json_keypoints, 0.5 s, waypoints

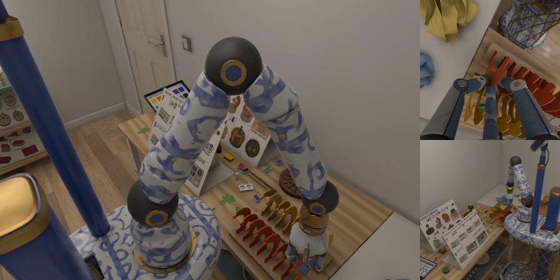R 336 -227 111, 0 0 -100, -1 100 0, 0, tips 0 -7 146, 5 5 145, -5 5 146. Base. Camera -58 -426 821, 44 67 -60, 80 -59 -6
{"arm": {"points": [335.6, -226.6, 230.7, 335.7, -236.7, 110.7, 335.5, -216.7, 110.7], "thumb": [0.0, -7.3, 146.4], "index": [4.8, 4.8, 144.9], "middle": [-5.0, 4.7, 145.9]}, "base": [0.0, 0.0, 0.000]}

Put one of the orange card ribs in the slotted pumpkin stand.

{"arm": {"points": [336.1, -226.5, 270.5, 336.3, -256.9, 150.5, 335.8, -196.1, 150.5], "thumb": [0.0, 22.3, 124.5], "index": [-26.7, -15.2, 113.1], "middle": [27.7, -16.2, 112.3]}, "base": [0.0, 0.1, 0.000]}
